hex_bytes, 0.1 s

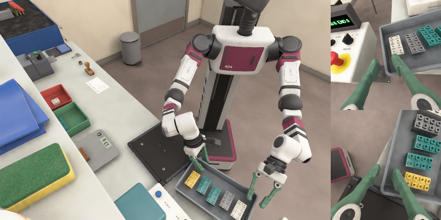R 152 728 371, 35 90 -25, -58 0 -81, 28. L 318 715 230, -47 59 -66, -81 0 58, 28. Camera 758, 1 74 67, 100 -1 0

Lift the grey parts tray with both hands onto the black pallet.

801806804800800800B1A7EC800808800800800B05
